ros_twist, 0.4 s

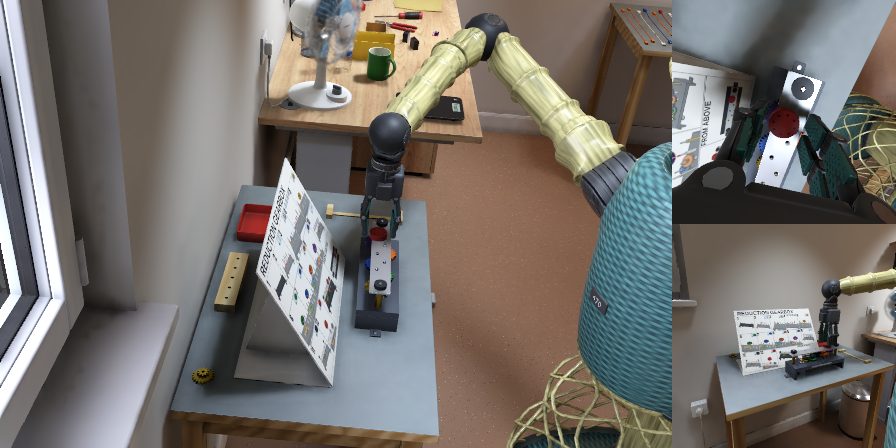R 551 -353 135, 0 0 -100, -96 26 1, 49. Camera 1021 1069 1123, -21 -81 -55, -98 21 7

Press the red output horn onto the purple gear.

twist: {linear: {x: -0.068, y: -0.048, z: 0.149}, angular: {x: 0.01, y: -0.01, z: 0.00}}
gripper: {position: 0.089}
